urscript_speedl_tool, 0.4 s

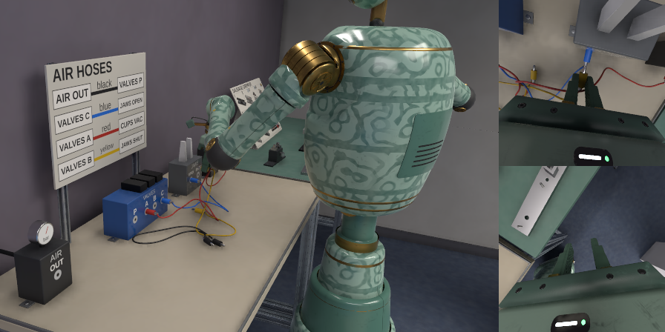R 463 476 1776, -8 94 33, 85 -11 51, 34. L -112 519 1470, -19 98 6, 34 1 94, 13. Base. Camera 625, 2 32 95, 100 -6 0

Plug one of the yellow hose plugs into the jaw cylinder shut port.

speedl(in_tool([0.000, 0.000, 0.000, 0.00, 0.00, 0.00]), a=5) # right
rq_move(176) # right
speedl(in_tool([0.004, 0.035, 0.007, -0.01, -0.03, -0.02]), a=5) # left
rq_move(239) # left
set_base([0.000, 0.000, 0.000])
